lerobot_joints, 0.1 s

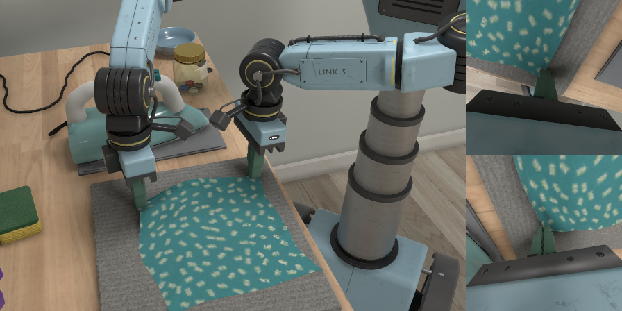R joints 88 37 -107 62 -82 70 -116, 573 -313 26, 4 2 -100, 64 77 4, 1. L joints 80 -18 -99 60 80 -78 40, 414 -173 26, 8 -2 -100, -64 -77 -4, 0. Torso joints 312. Camera 1041 114 618, -69 -36 -63, -47 88 0
{"right_j1.pos": 87.5, "right_j2.pos": 36.6, "right_j3.pos": -107.4, "right_j4.pos": 61.8, "right_j5.pos": -82.4, "right_j6.pos": 70.1, "right_j7.pos": -115.6, "right_grip.pos": 1, "left_j1.pos": 80.4, "left_j2.pos": -17.6, "left_j3.pos": -99.2, "left_j4.pos": 60.3, "left_j5.pos": 80.4, "left_j6.pos": -78.1, "left_j7.pos": 40.4, "left_grip.pos": 0, "t1.pos": 312.5}

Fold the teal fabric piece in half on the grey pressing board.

{"right_j1.pos": 87.3, "right_j2.pos": 36.5, "right_j3.pos": -107.5, "right_j4.pos": 61.6, "right_j5.pos": -82.3, "right_j6.pos": 70.2, "right_j7.pos": -115.8, "right_grip.pos": 0, "left_j1.pos": 81.3, "left_j2.pos": -17.9, "left_j3.pos": -98.6, "left_j4.pos": 60.5, "left_j5.pos": 80.7, "left_j6.pos": -79.5, "left_j7.pos": 40.7, "left_grip.pos": 33, "t1.pos": 312.3}
